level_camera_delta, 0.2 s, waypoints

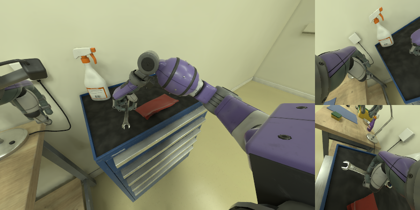R -132 310 327, -1 100 -2, -99 -1 -10, 2, tips 17 33 107, 19 56 108, 6 44 64, -10 42 58. L -287 195 187, -9 99 11, 63 14 -77, 19, tips 15 -30 124, 21 -63 125, 4 -63 125, -13 -64 122. Camera 373, 0 65 76, 100 0 0

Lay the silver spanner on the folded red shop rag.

R521502517497517501498t501504498i501497498m500500500r500499501 L500500500500500500499t500499499m500500499r500500500
